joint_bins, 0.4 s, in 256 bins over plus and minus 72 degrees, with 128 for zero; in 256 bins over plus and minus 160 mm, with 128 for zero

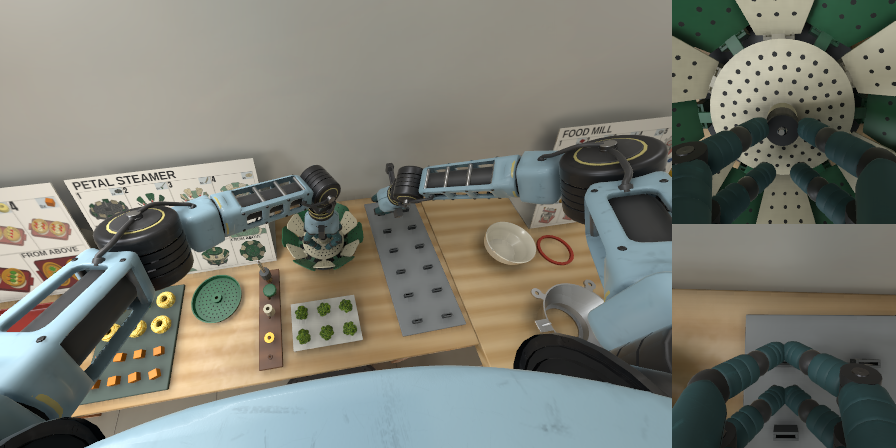R joints 80 39 -120 84 -124 39 -23, 570 -229 67, 42 2 -91, 4 -100 0, 0, tips 18 -5 131, 19 6 132, -19 6 131, -19 -5 131. L joints 66 1 -95 61 -108 74 -34, 474 -30 76, -2 1 -100, -13 -99 0, 18, tips 19 16 131, 19 -18 131, -19 -14 130, -19 13 130. Torso joints 838. Base. Head -9 57. Camera 124 -12 705, 53 -8 -84, -15 -99 0

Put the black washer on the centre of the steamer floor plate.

128 128 128 128 128 128 128 0 128 128 128 128 128 128 128 128 128 128 128 128 127 127 127 125 128 126 127 6 128 128 128 128 128 128 128 128 128 128 128 128 128 128 128 128 128 128
